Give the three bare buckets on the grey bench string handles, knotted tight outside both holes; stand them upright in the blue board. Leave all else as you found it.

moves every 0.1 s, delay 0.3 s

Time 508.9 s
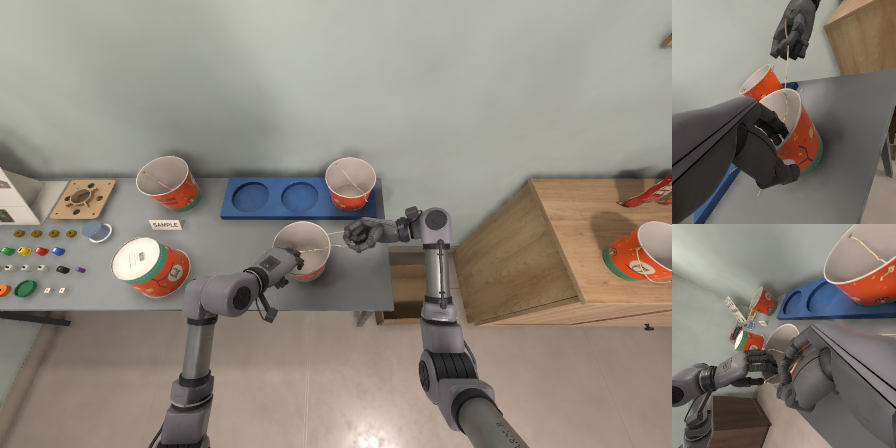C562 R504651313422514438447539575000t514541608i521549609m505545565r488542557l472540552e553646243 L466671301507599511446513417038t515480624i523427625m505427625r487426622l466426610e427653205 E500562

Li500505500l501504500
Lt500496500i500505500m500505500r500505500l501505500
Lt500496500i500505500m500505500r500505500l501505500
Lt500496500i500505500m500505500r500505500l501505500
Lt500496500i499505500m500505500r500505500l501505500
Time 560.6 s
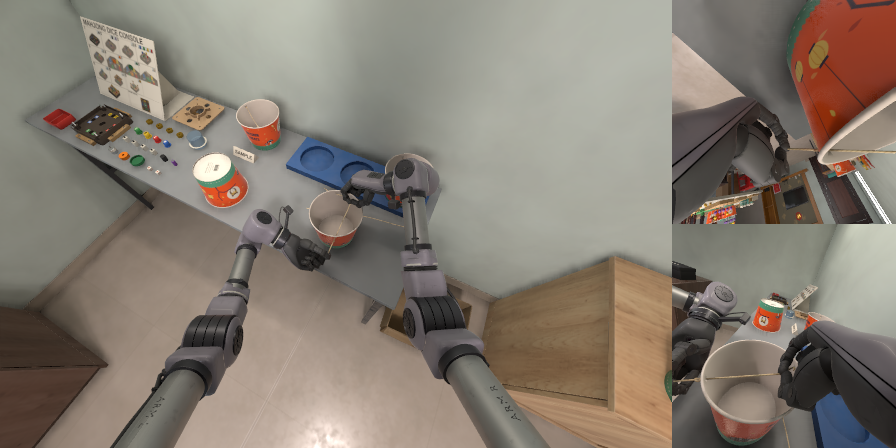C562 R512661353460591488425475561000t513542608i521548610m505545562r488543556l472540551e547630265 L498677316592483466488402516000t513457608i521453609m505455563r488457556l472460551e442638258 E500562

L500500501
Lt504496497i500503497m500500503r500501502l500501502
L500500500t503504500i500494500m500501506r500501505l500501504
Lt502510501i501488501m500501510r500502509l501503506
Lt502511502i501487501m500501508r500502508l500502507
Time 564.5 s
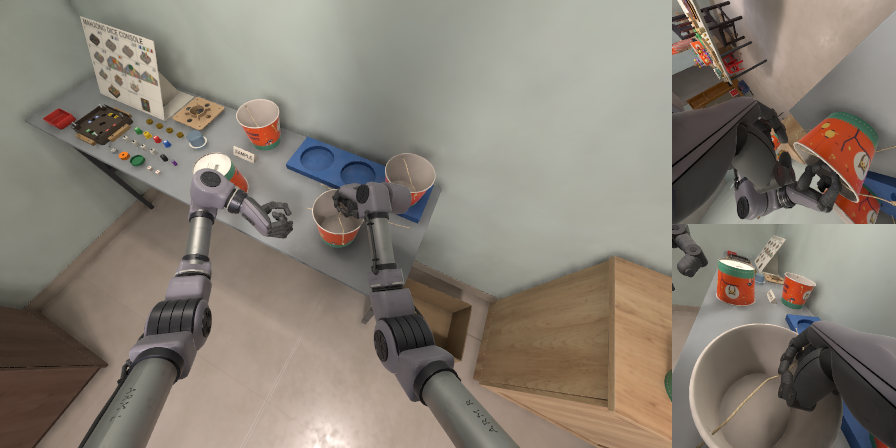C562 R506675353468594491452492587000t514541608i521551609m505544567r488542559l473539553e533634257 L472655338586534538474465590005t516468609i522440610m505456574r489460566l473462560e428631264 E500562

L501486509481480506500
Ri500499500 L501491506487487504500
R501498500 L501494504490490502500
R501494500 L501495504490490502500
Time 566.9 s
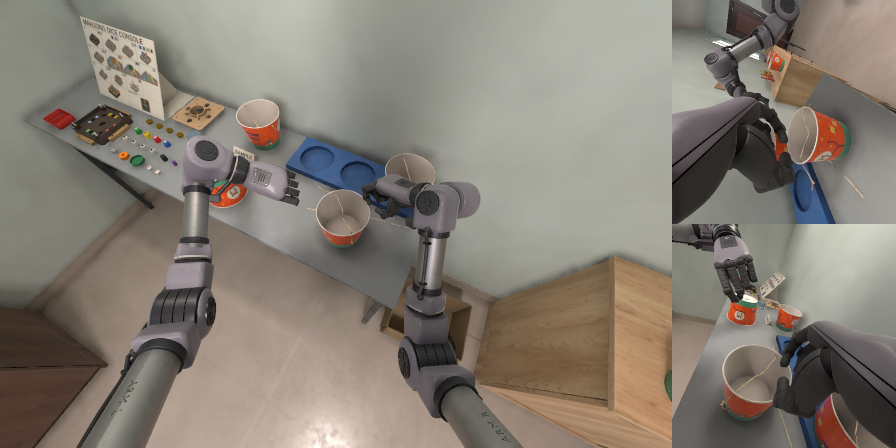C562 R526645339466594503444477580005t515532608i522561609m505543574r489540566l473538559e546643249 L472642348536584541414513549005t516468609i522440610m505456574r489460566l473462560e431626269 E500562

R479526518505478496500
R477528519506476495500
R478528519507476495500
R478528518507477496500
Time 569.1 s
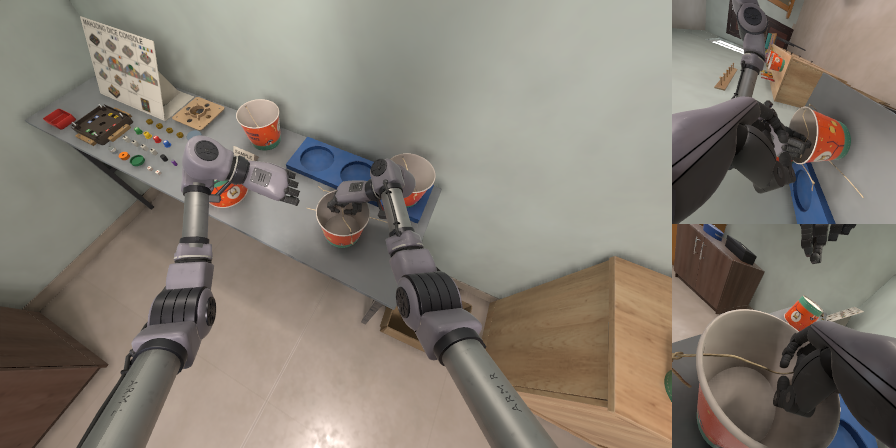C562 R506677354478597500405478523002t515534608i522558610m505543574r489540566l473538559e543619273 L472642348536584541414513549005t516468609i522440610m505456574r489460566l473462560e431626269 E500562

Rt500503500
Rt500504500i499495499
Rt500504500
Rt500505500i499495498
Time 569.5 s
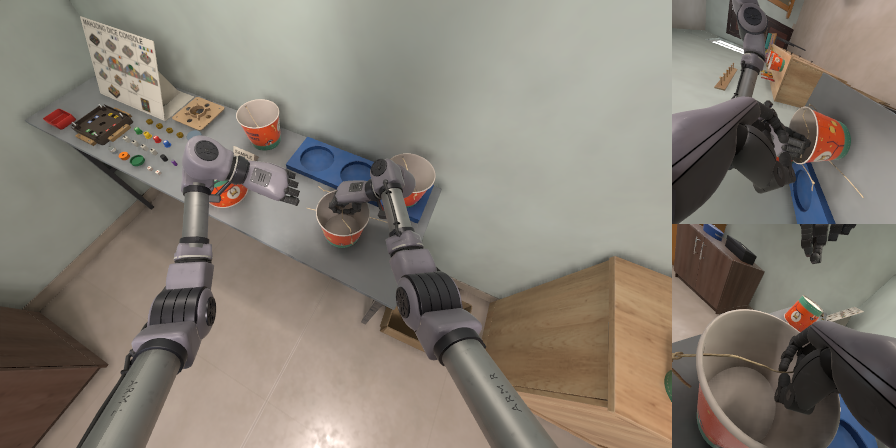C562 R506677354478597500405478523000t515538608i521552610m505543574r489540566l473538559e543619273 L472642348536584541414513549005t516468609i522440610m505456574r489460566l473462560e431626269 E500562

Rt500505499
Rt501505499
Rt501503498
Rt501505497i499494496m500500497r500500497l500500498
hold
Rm500500497r500500497l500500497
Rm500500497r500500497
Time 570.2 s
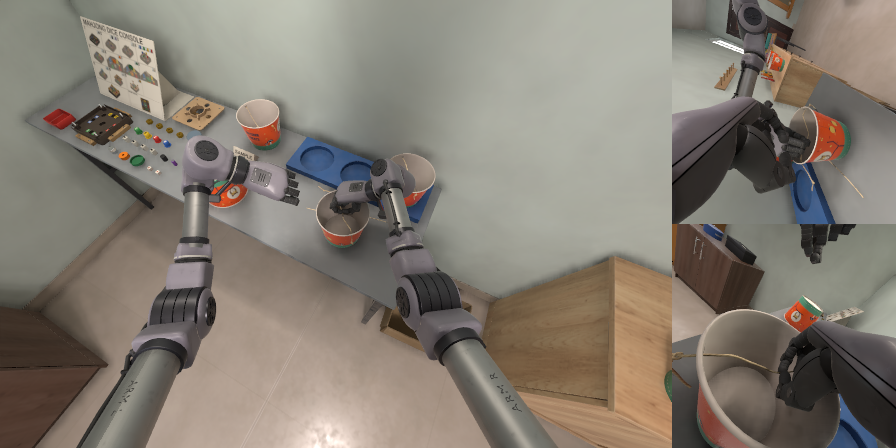C562 R506677354478597500405478523000t515541609i521549610m505543574r489540566l473538559e543619273 L472642348536584541414513549005t516468609i522440610m505456574r489460566l473462560e431626269 E500562

Rm500500497r500500497l500500498
Rm500500497l500500498
Rm500500497r500500497l500500498
Rm500500497l500500498
R500498500r500501498l500501498
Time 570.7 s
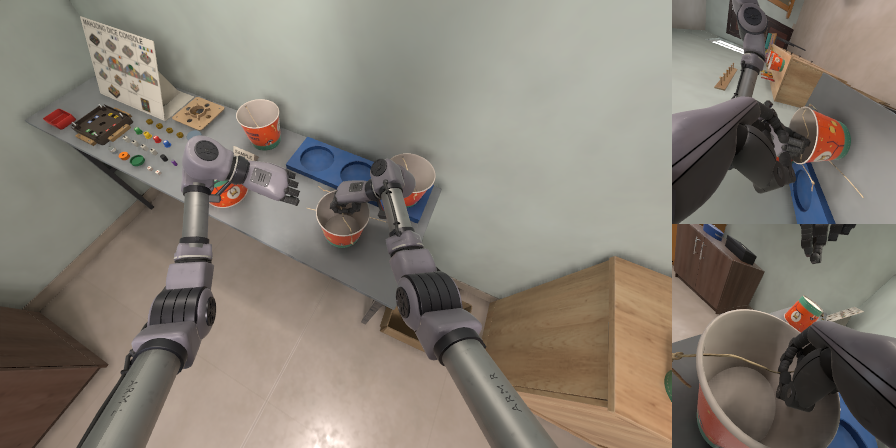C562 R506677354478597500405478523000t515541609i521549610m505543568r489540561l473538555e543619273 L472642348536584541414513549005t516468609i522440610m505456574r489460566l473462560e431626269 E500562

R500495500498501501500m500501498
R500489500496502502500r500501499
R501481499493503503500r500501499l500501499
R502476498491504504500
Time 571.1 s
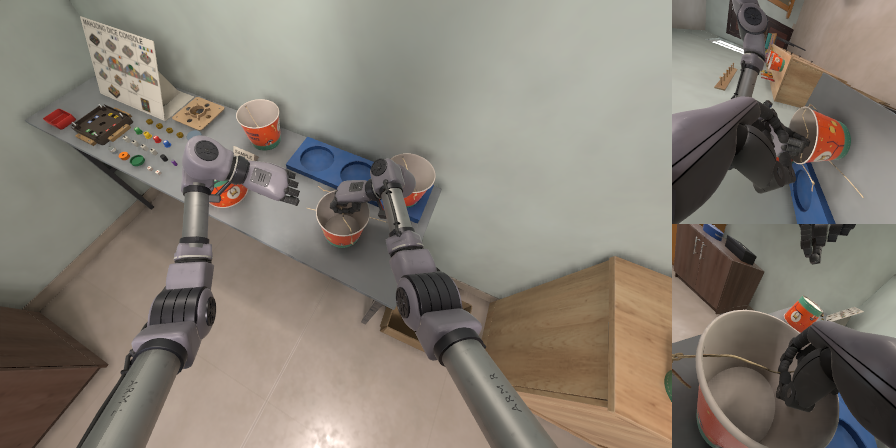C562 R506677354477597500405478523000t515541609i521549610m505543566r488541558l473538553e543619273 L472642348536584541414513549005t516468609i522440610m505456574r489460566l473462560e431626269 E500562

R503473498490505506500
R503474497490504507500
R504474497489503507500
R504476497490502507500
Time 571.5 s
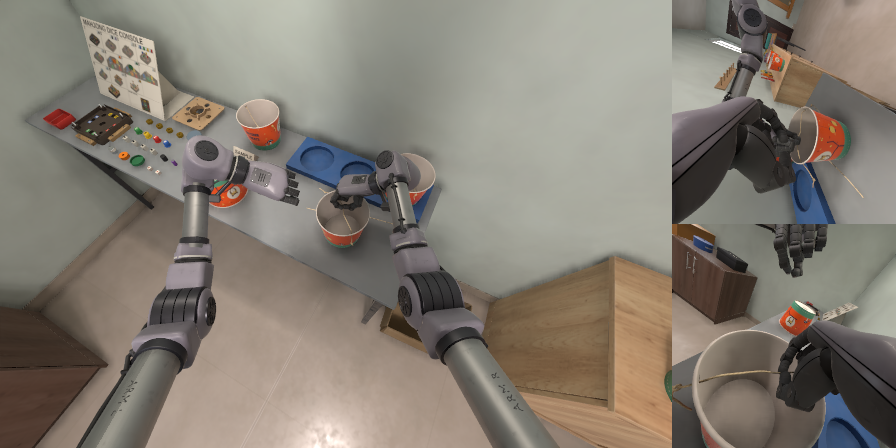C562 R507668353472596491408476530000t515541609i521549610m505544565r488542557l472540552e544619274 L472642348536584541414513549005t516468609i522440610m505456574r489460566l473462560e431626269 E500562

R504480497492501506500
R503486497495500505500
R503489499496500505500
R503492500
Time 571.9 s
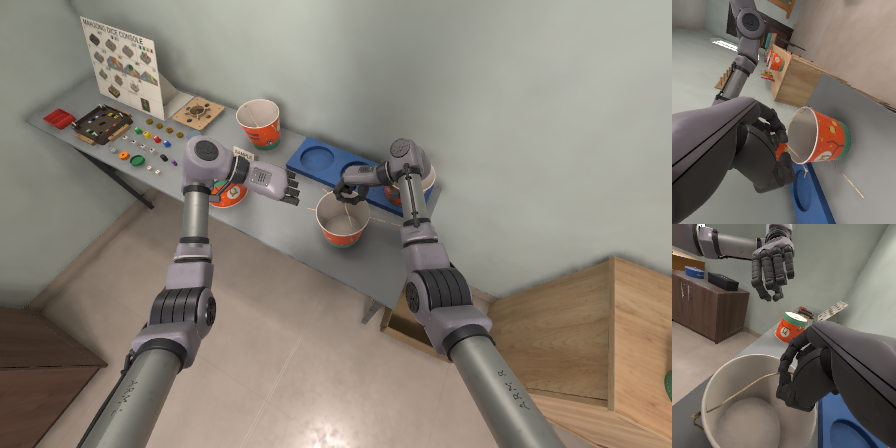C562 R508657351461590478412471538000t515541609i521549610m505544565r488542557l472540552e548618275 L472642348537584541414513549005t516468609i522440610m505456574r489460566l473462560e431626269 E500562

R502494500498500502500
hold
hold
R500500500
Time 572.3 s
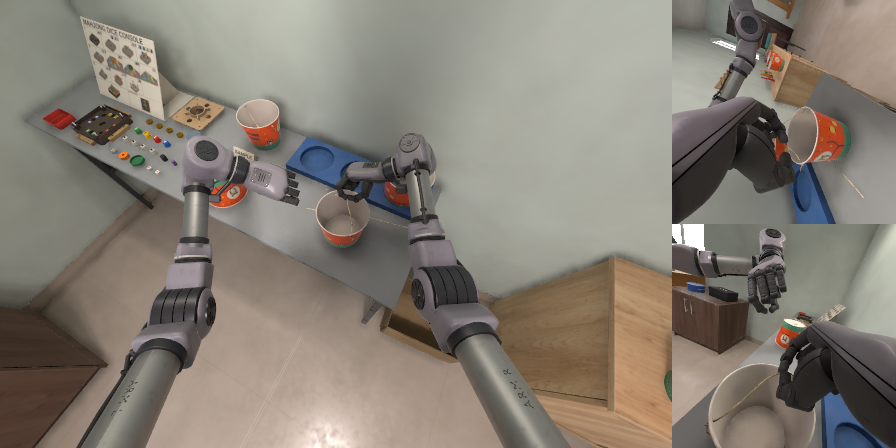C562 R509653351457587475414469539000t515541609i521549610m505544565r488542557l472540552e550617276 L472642348536584541414513549005t516468609i522440610m505456574r489460566l473462560e431626269 E500562

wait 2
R503501501500501500500
R508503502500504500500
R515506504500509499500
R520508506500512498500
R522512507500514498500
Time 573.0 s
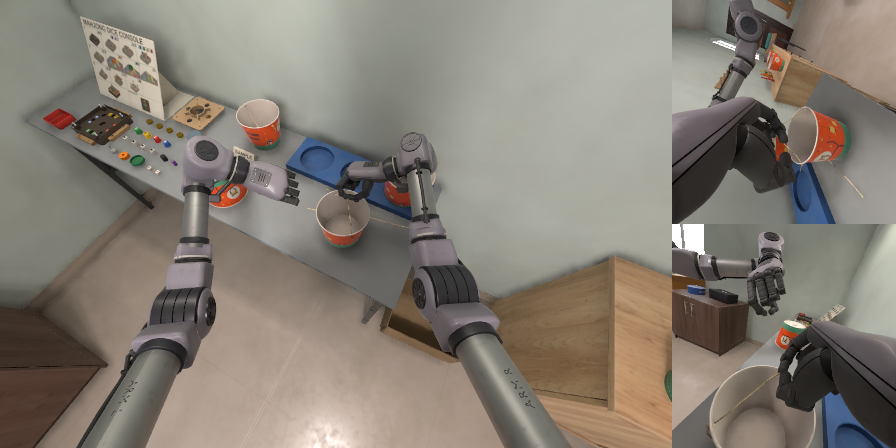C562 R510653351456586475414468540000t515541609i521549610m505544565r488542557l472540552e551618276 L471642348536584541414513549005t516468609i522440610m505456574r489460566l473462560e431626269 E500562

R521514507500514497500
R519518506499513497500
R516518505499511497500
R511515504500508498500
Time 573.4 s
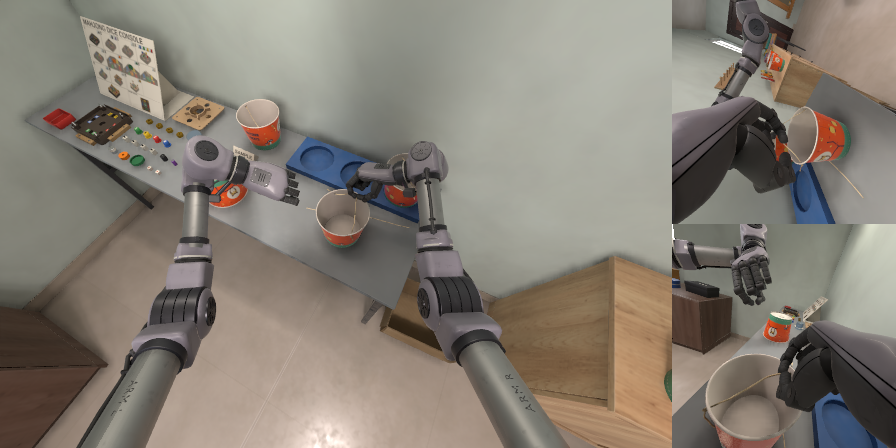C562 R518657354455587483422471555000t515541609i521549610m505544565r488542557l472540552e555625271 L472642348537584541414514549005t516468609i522440610m505456574r489460566l473462560e431626269 E500562

R507509502500505499500i500495497
R503504501t501501498i500499498m500500502r500499502l500499502
Rt501495499i501507499m500500506r500499505l500499504
Rt501491500i501512500m500498508r500498507l500499505
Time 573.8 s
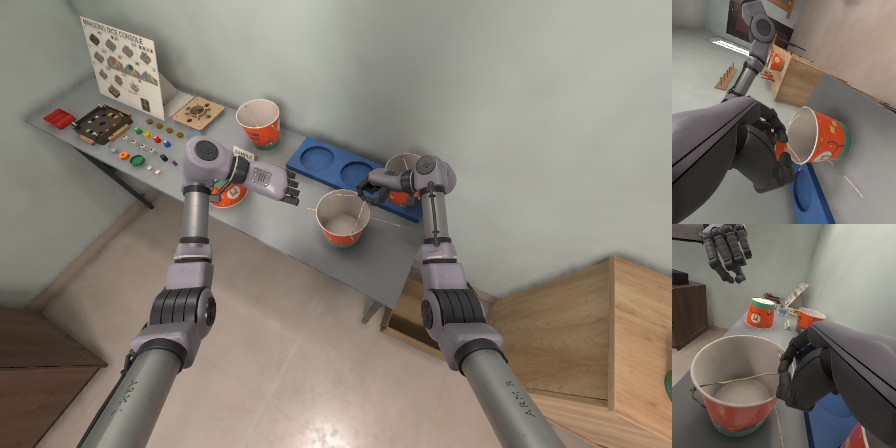C562 R524663356456589488429474566000t515541609i521549610m505544565r488542557l472540552e556628268 L472642348536584541414513549005t516468609i522440610m505456574r489460566l473462560e431626269 E500562

Rt501490501i501513501m500499507r500499507l500499505
Rl500499504
Rt500497500i500503500
hold
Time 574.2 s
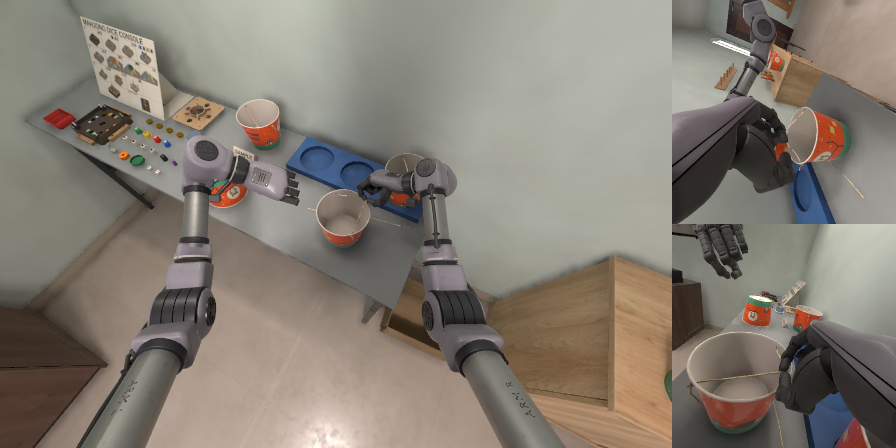C562 R524664356456589488430474567000t515535608i522557609m505543571r489540563l473538556e556628268 L472642348536584541414513549005t516468609i522440610m505456574r489460566l473462560e431626269 E500562

Ri500499500m500500501
Rt500501500
hold
hold
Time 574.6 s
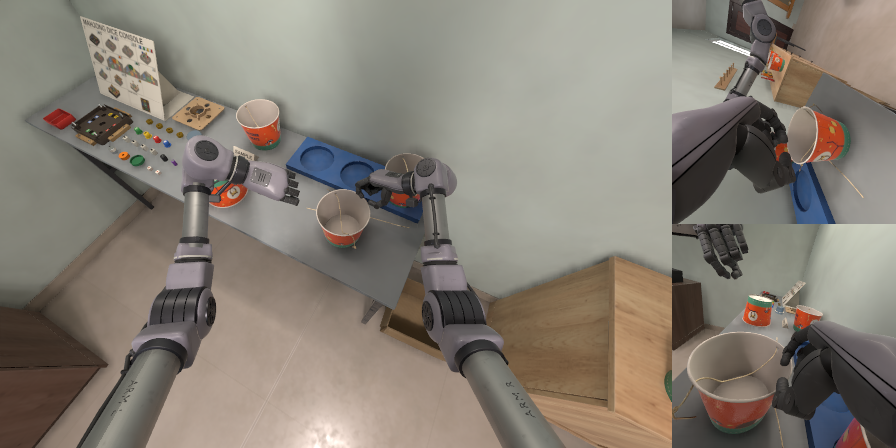C562 R524664356456589488430474567007t516531608i522562609m505543574r489540566l473538560e556628268 L472642348536584541414513549005t516468609i522440610m505456574r489460566l473462560e431626269 E500562

hold
R501497500
R502494500
R505487501
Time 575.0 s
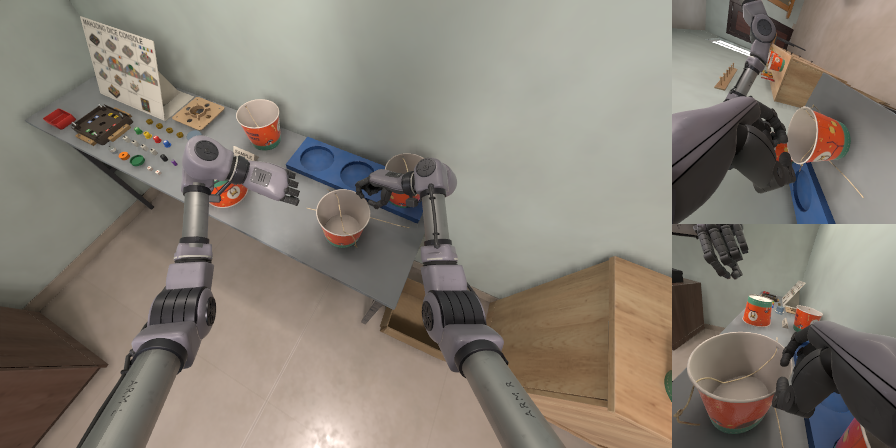C562 R524664356456589488430474567006t516531609i522562610m505543574r489540566l473538560e556628268 L472642348536584541414513549005t516468609i522440610m505456574r489460566l473462560e431626269 E500562

R507482501
R509478499501500498500
R511478495502499497500
R514478491503498496500
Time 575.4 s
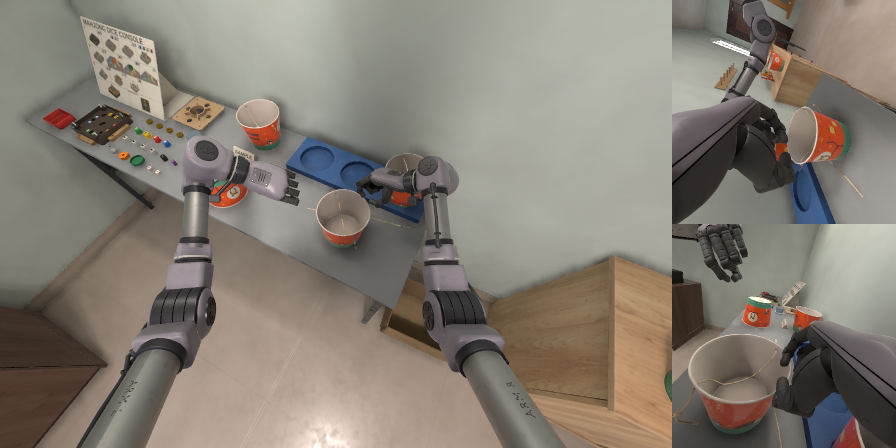C562 R525661356456589488430474567006t516531609i522562610m505543575r489540566l473538560e557628268 L471642348536584541414513549005t516468609i522440610m505456574r489460566l473462560e431626269 E500562

R516478490503498496500
R515479489503498496500
R513481490503497496500
R510486492502498496500
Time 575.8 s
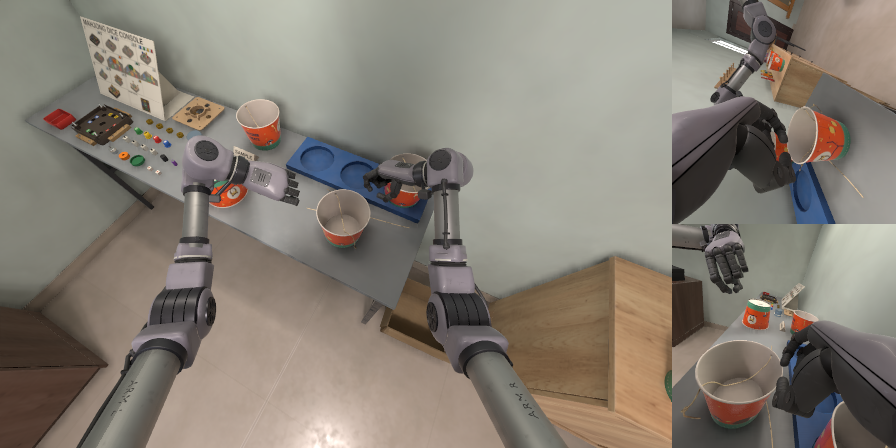C562 R531651354460591491428475565006t516531609i522562610m505543575r489540566l473538560e560630266 L472642348536584541414514549005t516468609i522440610m505456574r489460566l473462560e431626269 E500562

R507491496501499498500
R503496498
hold
hold
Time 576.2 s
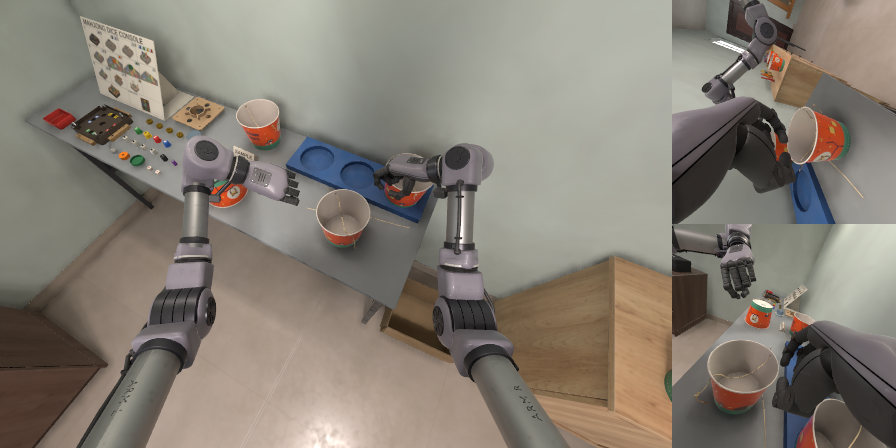C562 R536644351466594494425477562006t516531609i522562610m505543575r489540566l473538560e562631265 L472642348537584541414514549005t516468609i522440610m505456574r489460566l473462560e431626269 E500562

hold
Lt500501502i500498504m500500502
Lt499510510i501487512m500499515r500501508l500501502
Lt499526515i502470516m500481538r500498529l501502519
Lt500536513i503464511m500451547r498469552l498485542
Lt501531506i503471503m500442534r496442547l490450545
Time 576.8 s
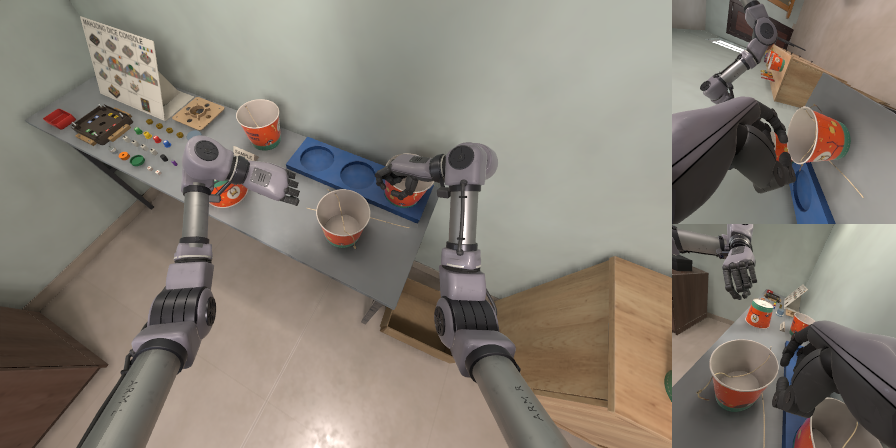C562 R537643350466594494425477562006t516531609i522562610m505543575r489540566l473538560e563631265 L472642348536584541414513549006t516468610i522438612m505457576r489460566l473463560e431626269 E500562

Lt501521499m500462514r495442526l487437525
Lt500510498i501493498m500480500r497460504l490453504
Lm500491499l496480495
Lr499492499l498492496
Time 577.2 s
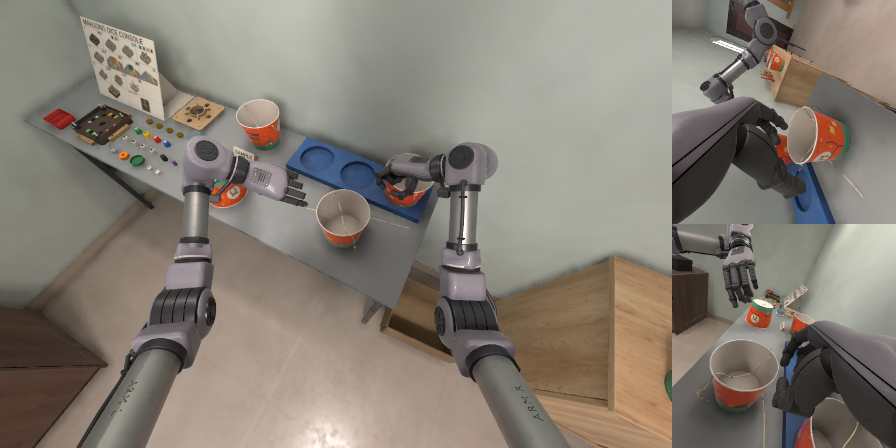C562 R537643350466594494425477562006t516531609i522562610m505543575r489540566l473538560e563631265 L472642348536584541414513549087t515505625i525399626m505407626r486422622l468435609e431626269 E500562

Rt500499501i500502501
Rt499488510i501517507m500504511r500500504l500500501
Rt498464515i504541507m500523532r500507525l501498512
Rt499442504i505557498m500564537r497542546l497519539
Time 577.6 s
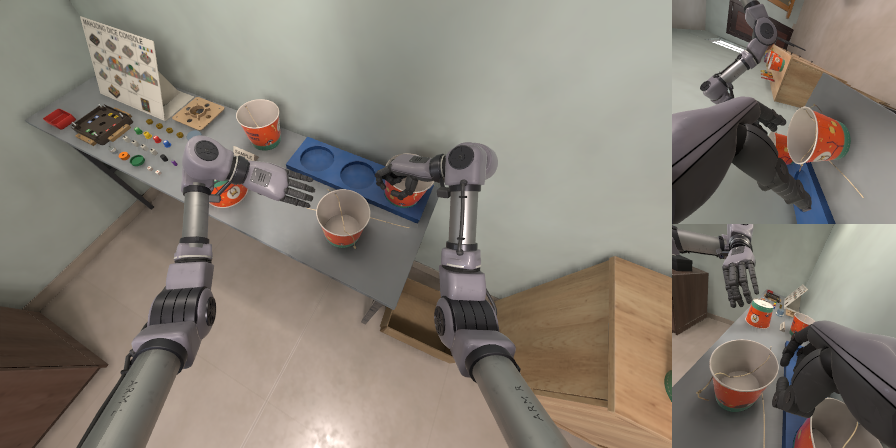C562 R537643350466594494425477562006t516531609i522562610m505543575r489540566l473538560e563631265 L472642348536584541414513549096t515512623i526396625m505395625r484395622l461402605e431626269 E500562

Rt501445490i505546492m500580521r493581535l488561540
Rt502465485i503527490r493584511l483584513
Rt501485489i502515491l486567488
Rm500514493r498520490
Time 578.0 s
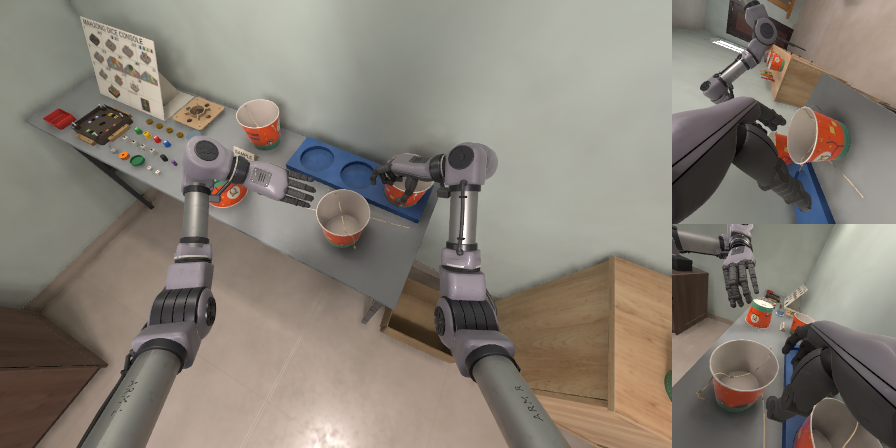C562 R537643350466594494425477562068t514499624i526600618m505565607r489547593l474536575e563631265 L472642348536584541414513549096t515512623i526396625m505394625r484394622l461400604e431626269 E500562

Rt500497496r499507495l498509491
Rt500499498i500502499
R501500500500500499500t500499499l499504495 L501501500499499500500t500497501i500503500m500504500r500503500l501503502
R502499499500501499500l499503495 L503501499498497500500t500494501i499506500m500507500r501507500l501506503
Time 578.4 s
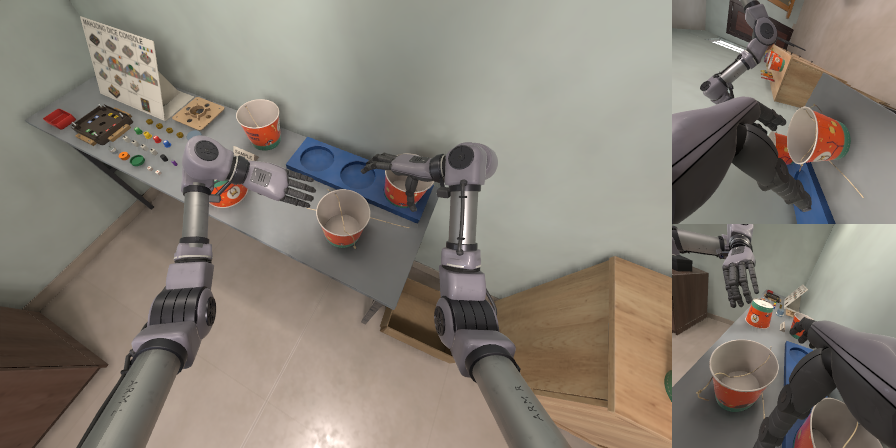C562 R537643350466594493425477562096t515464608i529630605m505628608r481630604l456619589e563631265 L472642348536584541414513549096t515512623i526396625m505394625r484394622l461400604e431626269 E500562

R504498499499502498500 L506502497496493500500t500491501i499509500m500510500r501510500l502508504
R508498498499504497500 L509503494493488500500t500489500i499508499m500511500r501510500l502509503
R510496498499506496500 L512503492490485500500t500489500i499508499m500511500r501510500l502509502
R511496498498507496500 L515503492489483500500t500489500i499508500m500511500r501511500l502509501
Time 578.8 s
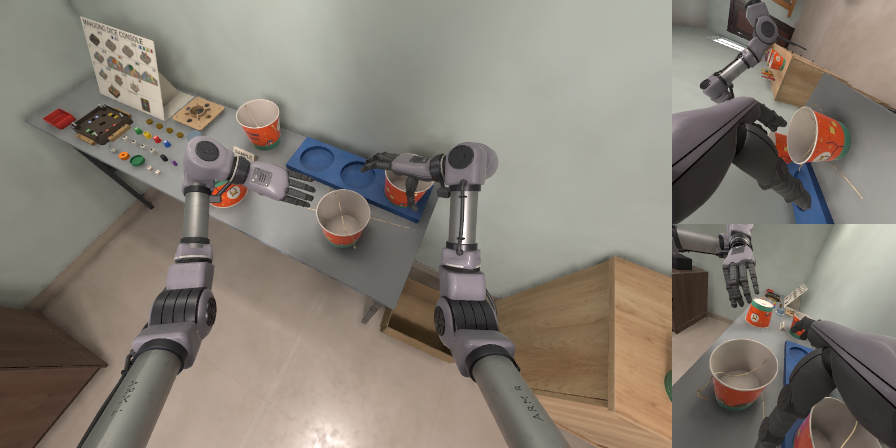C562 R537643350467594494425477562096t515463607i529632604m505634605r481633602l455624583e563631265 L472643348536584540413514547096t515510624i525400626m505398625r484397622l461403606e431626269 E500562

R512496498498506496500 L515504492489482501500t500489500i499510500m500511500r501511500l502509500
R512496498498506496500 L514504492488482500500t500489500i499510500m500511500r501511500l502509500
R512496498498506495500 L514504492488482500500t500489500i499511500m500511500r501511500l501505500
R511497498498506495500 L514504492488482500500t500499500i500501500m500500501r501506500
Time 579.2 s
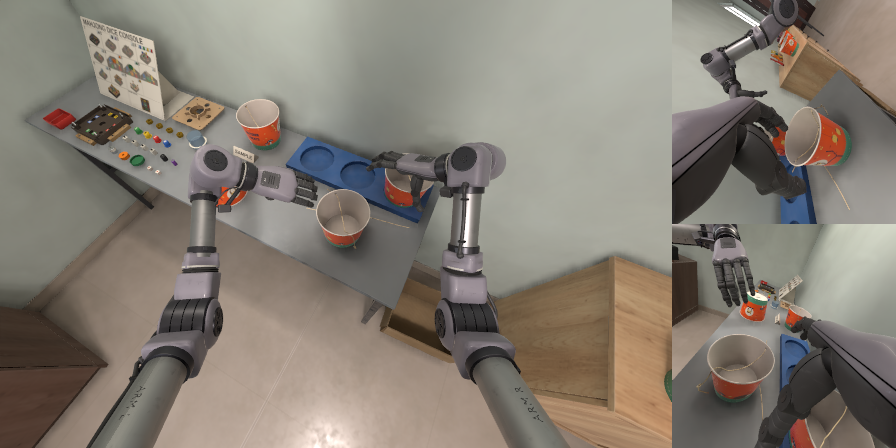C562 R542642349471596494430483569096t515462607i529632604m505634605r481633602l455623584e563632264 L477644344526590535404519523067t515495624i524413625m505413625r486412622l464416609e435633264 E500562

R511496498498507496500 L514504492489482500500t500495500i500503500m500501500r500506500l501503500
R512496498498507496500 L514504492489483500500t499500500i500502500m500502500r500501500
R512496498498506495500 L514504492489483500500t500496500i500505500m500506500r500503500
R511496498498506495500 L514504493489482500500t500499500i500501500m500502500
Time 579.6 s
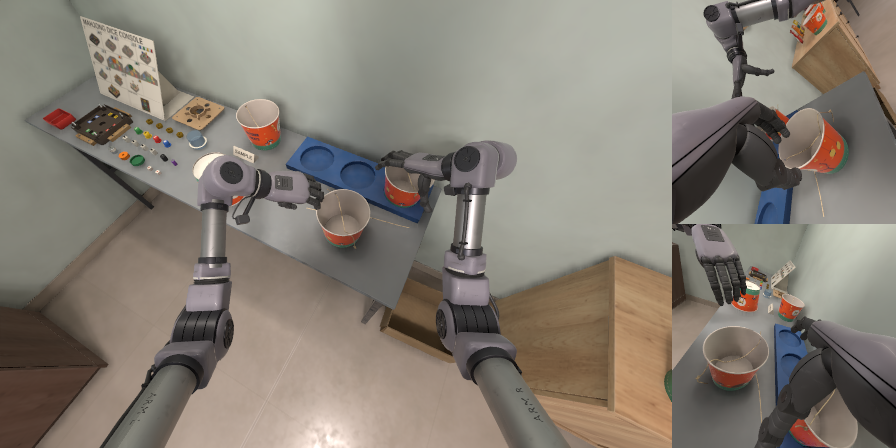C562 R546640348477597494435489575096t515462607i529632604m505634605r481633602l455623584e564632264 L482646341518595525402520497047t515485624i523423625m505423625r487423622l466423609e438636260 E500562

R513494497498508495500 L512506494490484500500t500494500i500503500m500501500
R516492495498511495500 L510508495492487500500t500499500i500501500m500501500
R521489493499514494500 L508511497494491500500m500501500
R525486490499518493500 L505515499497496500500t500495499i500503499m500503499
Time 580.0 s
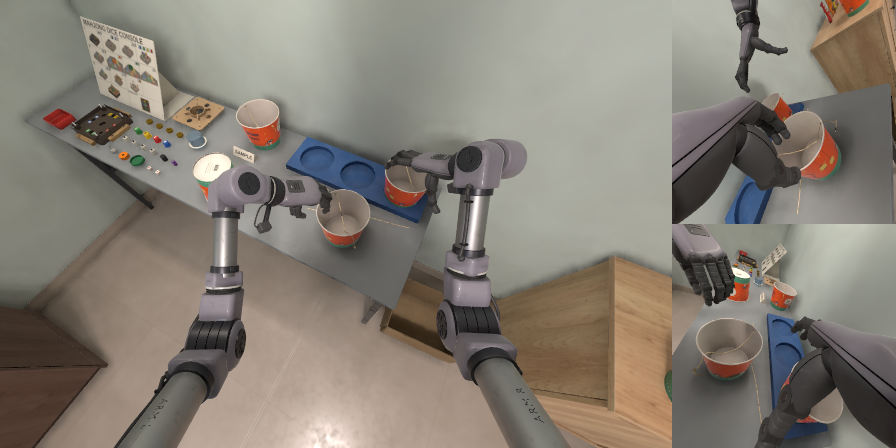C562 R552639347482598493442495581096t515462607i529632604m505634605r481633602l455623584e564632264 L488648337513598513407516468043t515483624i523425625m505425625r487426622l466426609e444639257 E500562

R527484488498521493500 L503516500499499500500t500499500i500501500m500501500
R529483487498522493500 L502516501
R530482485499523493500 L502514501
R530479481501526494500 L501510501i500499500
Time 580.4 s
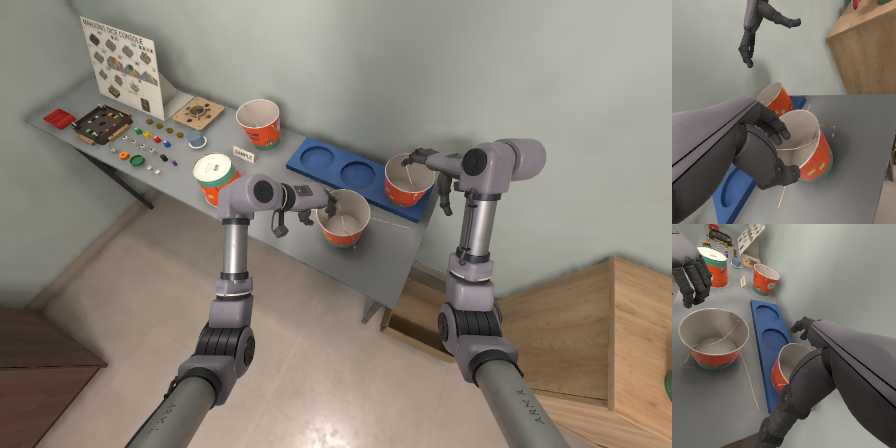C562 R561634344489599494460501591096t515462607i529632604m505634605r481633602l455623584e565633262 L491653335511599506412513454039t515481624i523427625m505426625r487426622l466426609e448641254 E500562

R529478478502528496500 L500505500
R528478477502528496500
R525480480502525497500
R517486486501517498500
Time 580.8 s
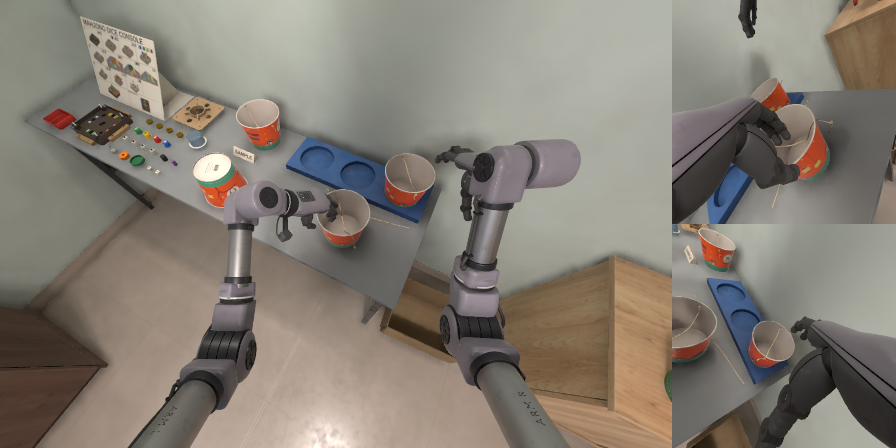C562 R575625336497600497500503600096t515462607i529632604m505634605r481633602l455623584e566634261 L492659336511599506412513454038t515480624i523427625m505427625r487426622l466426609e448642252 E500562

R510492492501510498500
hold
hold
R500500500
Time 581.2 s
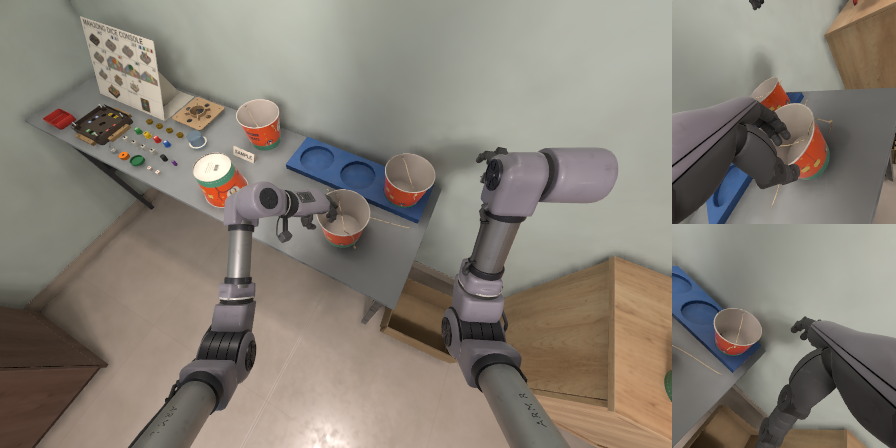C562 R584617329499600500531500595096t515462607i529632604m505634605r481633602l455623584e567634261 L492659336511599506412513454038t515480624i523427625m505427625r487426622l466426609e448642252 E500562

hold
L501503500
L501508500
L502515501
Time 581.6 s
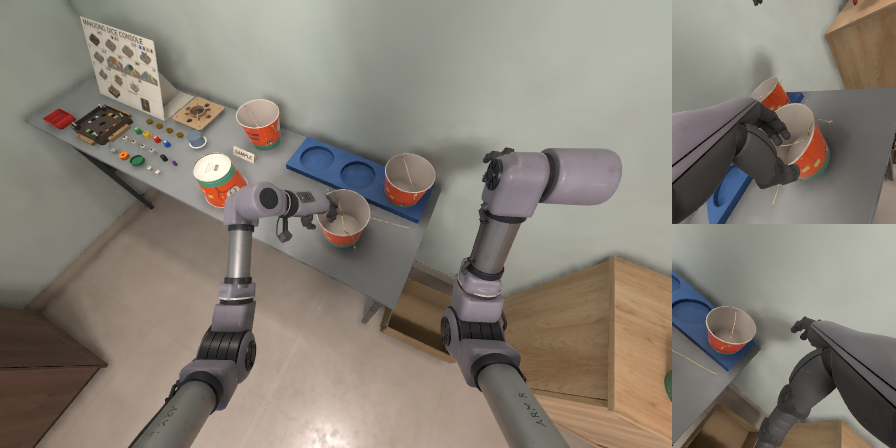C562 R585617329500600501533499594096t515462607i529632604m505634605r481633602l455623584e566634261 L492659336511599506412513454038t515480624i523427625m505427625r487426622l466426609e448642252 E500562

L502522501
L503524501
L502520501
L502515501
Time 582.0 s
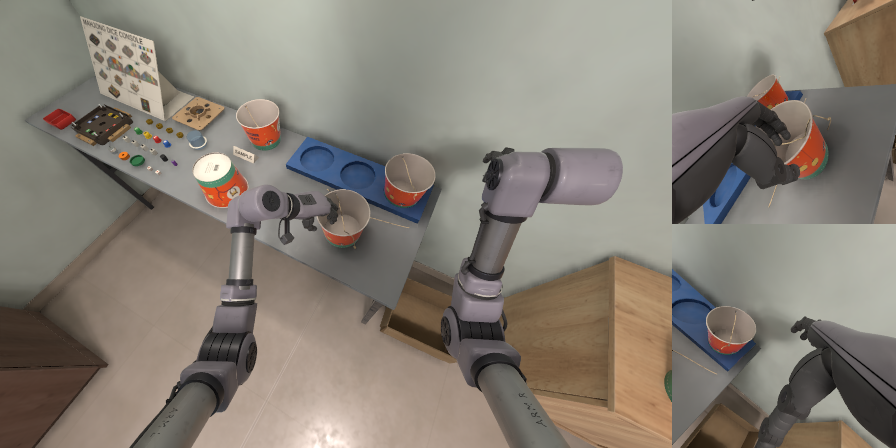C562 R585617329500600501533499595096t515462607i529632604m505634605r481633602l455623584e566634261 L493665336511599506412513454038t515480624i523427625m505427625r487426622l466426609e449643251 E500562

L501510501
L500506500
L500502500
hold
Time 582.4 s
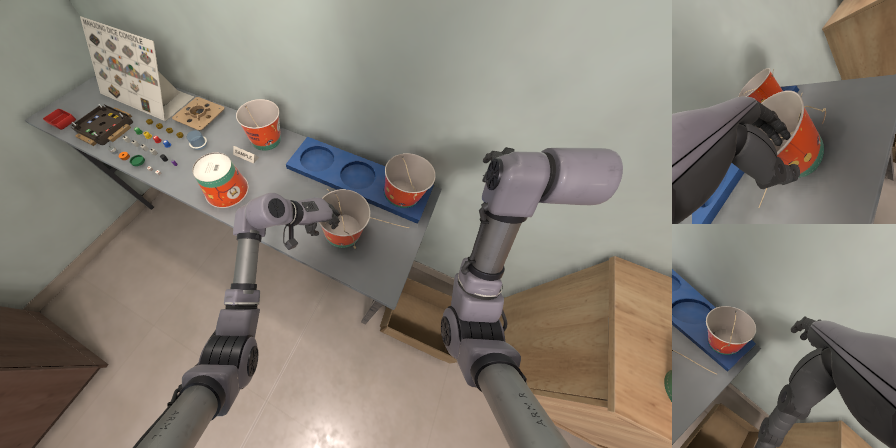C562 R585617329500600500533499595096t515462607i529632604m505634605r481633602l455623584e566634261 L493672336511599506412513454038t515480624i523427625m505427625r487426622l466426609e449644250 E500562

hold
Lt500499500i500501500m500502500r500502500l500502500
Lt500495500i500505500m500505500r500505500l501505500
Lm500505500r500505500l501505500
Lt500495500i500505500m500505500r500505500l501505500
Lt500496500i500505500m500505500r500505500l501505500
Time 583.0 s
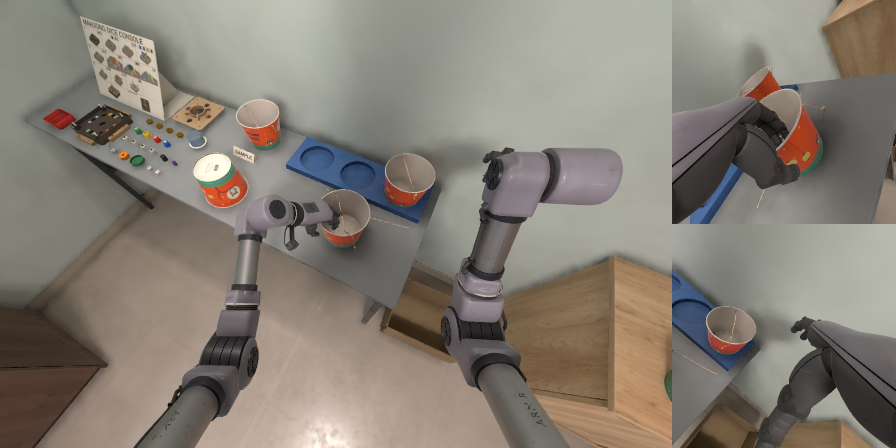C562 R585617329500600500533499595096t515462607i529632604m505634605r481633602l455623584e566634261 L493672336511599506412513454037t515479624i523427625m505428625r487427622l466427609e449644250 E500562

Lt500496500i500505500m500505500r500505500l501505500
Lt500496500i500505500m500505500r500505500l501505500
Lt500496500i500505500m500505500r500505500l501504500
Lt500496500i500505500m500505500r500505500l501504500
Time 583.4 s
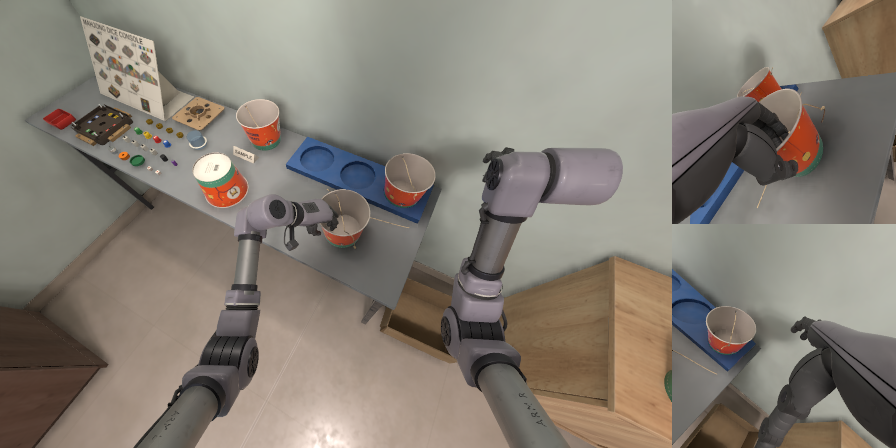C562 R585617329500600500533499595096t515462607i529632604m505634605r481633602l455623584e566634261 L493672336511599506412513454024t515473624i522434625m505434625r488434622l468433609e449644250 E500562

Lt500496500i500505500m500505500r500506500l501504500
Lt500496500i500505500m500505500r500506500l501504500
Lt500495500i500505500m500506500r501506500l501504500
Lt500495500i499505500m500506500r501506500l501505500
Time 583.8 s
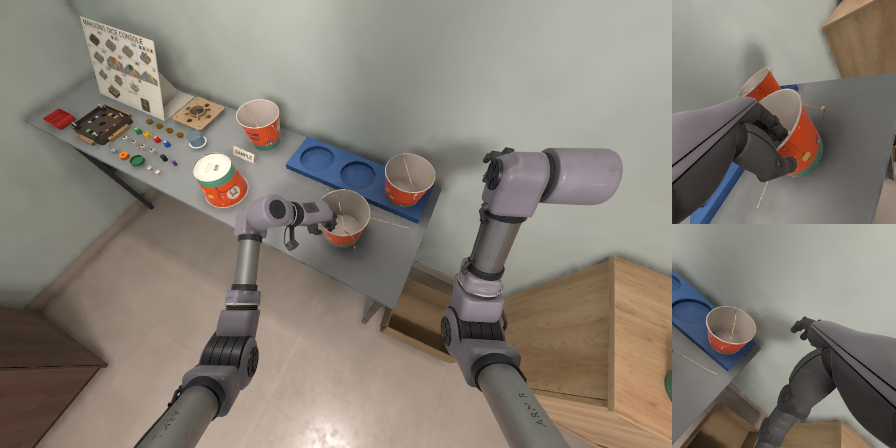C562 R585617329500600500533499595096t515462607i529632604m505634605r481633602l455623584e566634261 L493672336511599506412513454012t515468624i522440625m505441626r488441622l469439609e449644250 E500562

Lt500495500i499506500m500505500l501505500
Lt500495500l501505500
Li500501500
Lt500495498i500503498m500501499r500504500l501505500
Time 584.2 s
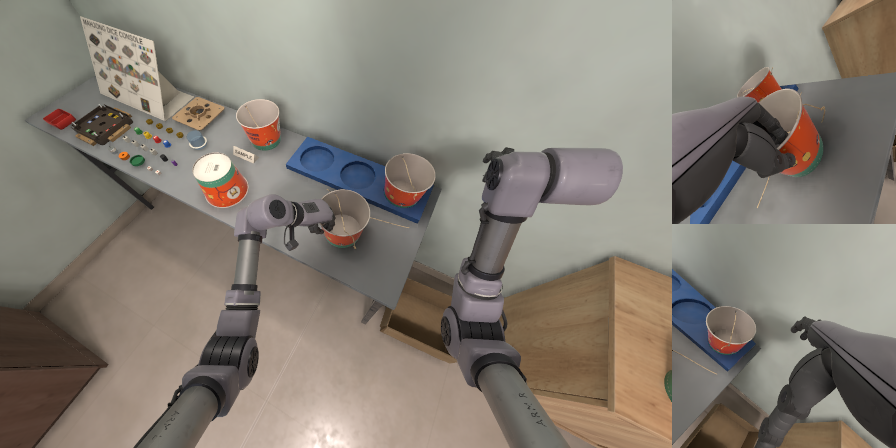C562 R585617329500600501533499595096t515462607i529632604m505634605r481633602l455623584e566634261 L493672336511599506412513454001t515463625i521446626m505448626r489448622l470445609e449644250 E500562

Lt500494497i500504498m500501499l500501500
Lt500493498i499507498m500503499l500501500
Ll500501500
Lr500502499l500501500
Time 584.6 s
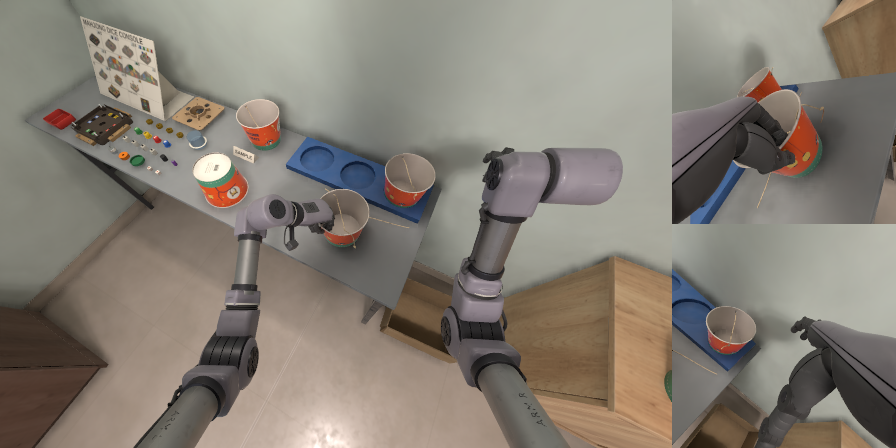C562 R585617329500600500533499595096t515462607i529632604m505634605r481633602l455623584e566634261 L493672336511599506412513454000t515462624i521446626m505450625r489451622l471449610e449644250 E500562

hold
hold
L500499500
L500495500
